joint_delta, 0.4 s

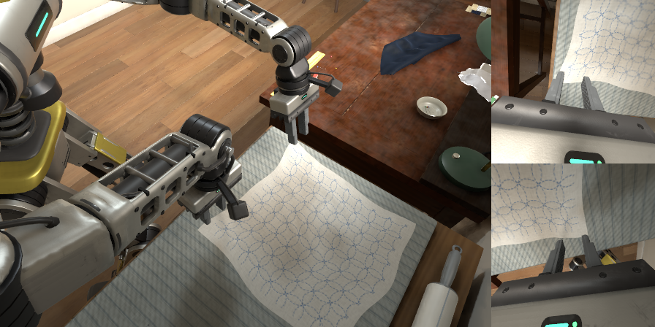R joints 112 60 -124 118 93 -73 -77, 380 -260 66, 0 0 -100, -75 -67 0, 31. L joints 85 -8 -90 41 87 -71 0, 585 -81 68, 18 -21 -96, -75 -66 0, 32. Torso joints 361. Camera 396 -551 611, 9 59 -80, 99 -11 2

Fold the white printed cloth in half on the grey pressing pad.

R443491494487455540511500 L461491493478481531489500
